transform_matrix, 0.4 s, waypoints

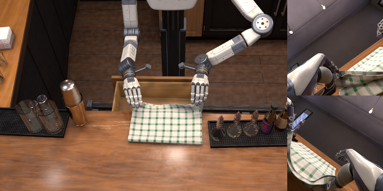R 653 -144 1100, 76 21 -62, 59 16 79, 90, tips 15 -6 124, 21 99 125, 4 99 125, -13 100 122, -27 96 106. L 647 108 1122, 82 -12 -56, -55 9 -83, 0, tips 14 -38 126, 20 -52 126, 2 -51 127, -13 -47 122, -27 -49 109. Base. Camera 1639 40 2453, -61 -10 -79, -7 100 -7
right matrix: -0.266 0.593 0.760 0.653 0.964 0.162 0.211 -0.144 0.002 0.788 -0.615 1.100; gripper: 0.090; thumb: 0.015 -0.006 0.124; index: 0.021 0.099 0.125; middle: 0.004 0.099 0.125; ring: -0.013 0.100 0.122; little: -0.027 0.096 0.106
left matrix: -0.151 -0.551 0.821 0.647 -0.988 0.088 -0.123 0.108 -0.004 -0.830 -0.558 1.122; gripper: 0.000; thumb: 0.014 -0.038 0.126; index: 0.020 -0.052 0.126; middle: 0.002 -0.051 0.127; ring: -0.013 -0.047 0.122; little: -0.027 -0.049 0.109
base: 0.000 0.000 0.000

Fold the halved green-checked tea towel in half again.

right matrix: -0.266 0.589 0.763 0.652 0.964 0.161 0.212 -0.145 0.002 0.792 -0.611 1.097; gripper: 0.080; thumb: 0.015 -0.001 0.124; index: 0.021 0.093 0.125; middle: 0.004 0.094 0.125; ring: -0.013 0.096 0.122; little: -0.027 0.090 0.109
left matrix: -0.153 -0.552 0.820 0.647 -0.988 0.090 -0.124 0.108 -0.005 -0.829 -0.559 1.122; thumb: 0.019 -0.075 0.108; index: 0.020 -0.033 0.117; middle: 0.005 -0.038 0.120
